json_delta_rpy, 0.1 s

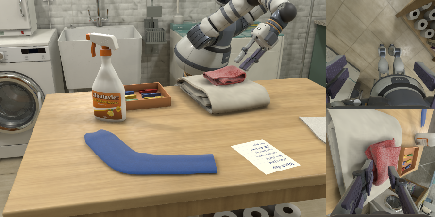R 349 -466 985, -42 -56 -72, -43 -58 70, 30. L 287 102 1062, 0 0 -100, 0 -100 0, 120. Camera 773 -1603 1296, -52 76 -39, 83 56 0

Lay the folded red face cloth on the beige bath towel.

{"right": {"position": {"x": 0.2, "y": -10.0, "z": 6.4}, "rotation": {"roll": 2.7, "pitch": -2.3, "yaw": -0.1}}}
